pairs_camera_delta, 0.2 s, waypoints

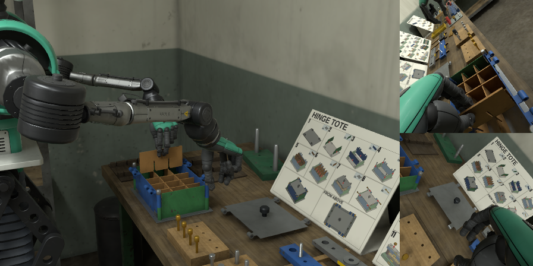R 43 116 1149, 0 95 30, 65 -23 73, 31, tips 15 24 124, 24 70 125, 6 70 125, -10 40 66, -22 39 60. L -125 61 1542, 3 98 21, -46 -18 87, 0, tips 14 -39 124, 23 -52 126, 6 -52 125, -10 -43 56, -22 -41 51. Base. Camera 664, 0 -95 -31

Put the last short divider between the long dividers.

R: grip=+1 thumb thumb_x=+0 thumb_y=+0 thumb_z=+0 middle middle_x=+0 middle_y=+0 middle_z=+0 ring ring_x=+0 ring_y=+0 ring_z=+0 little little_x=+0 little_y=+0 little_z=+0 | L: position x=+0 y=+2 z=+1 rotation rx=+0.0 ry=+2.4 rz=+0.8 thumb thumb_x=+1 thumb_y=-17 thumb_z=-7 index index_x=-1 index_y=+9 index_z=-4 middle middle_x=-1 middle_y=+8 middle_z=-4 ring ring_x=+0 ring_y=+1 ring_z=+0 little little_x=+1 little_y=+0 little_z=+1 | base forward=+0 left=+0 turn_left=+0.0
